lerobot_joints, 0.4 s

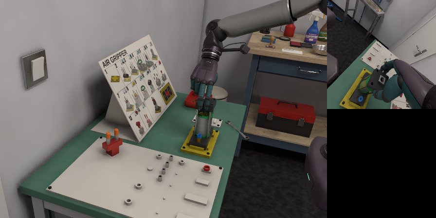R joints 37 28 25 89 26 76 -113, 493 -39 153, 1 1 -100, 0 100 1, 52, tips 15 12 124, 24 79 125, 7 79 125, -10 43 56, -22 42 51. Torso joints 634. Base. Camera 344 881 588, 27 -85 -46, -94 -33 6
{"j1.pos": 37.2, "j2.pos": 27.7, "j3.pos": 24.8, "j4.pos": 89.0, "j5.pos": 25.7, "j6.pos": 76.3, "j7.pos": -112.9, "grip.pos": 54, "thumb_x.pos": 15.3, "thumb_y.pos": 12.5, "thumb_z.pos": 124.3, "index_x.pos": 24.1, "index_y.pos": 79.3, "index_z.pos": 125.3, "middle_x.pos": 6.5, "middle_y.pos": 79.4, "middle_z.pos": 125.3, "ring_x.pos": -10.0, "ring_y.pos": 42.8, "ring_z.pos": 56.0, "little_x.pos": -21.9, "little_y.pos": 41.9, "little_z.pos": 51.0, "t1.pos": 634.1, "forward.pos": 0.0, "left.pos": 0.0, "turn_left.pos": 0.0}

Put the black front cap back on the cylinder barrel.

{"j1.pos": 37.2, "j2.pos": 28.0, "j3.pos": 24.8, "j4.pos": 89.3, "j5.pos": 25.6, "j6.pos": 75.8, "j7.pos": -113.2, "grip.pos": 39, "thumb_x.pos": 17.2, "thumb_y.pos": 45.5, "thumb_z.pos": 116.4, "index_x.pos": 21.8, "index_y.pos": 61.8, "index_z.pos": 122.4, "middle_x.pos": 6.0, "middle_y.pos": 62.8, "middle_z.pos": 121.2, "ring_x.pos": -10.1, "ring_y.pos": 43.1, "ring_z.pos": 55.7, "little_x.pos": -21.5, "little_y.pos": 42.0, "little_z.pos": 51.2, "t1.pos": 634.2, "forward.pos": 0.0, "left.pos": 0.0, "turn_left.pos": 0.0}
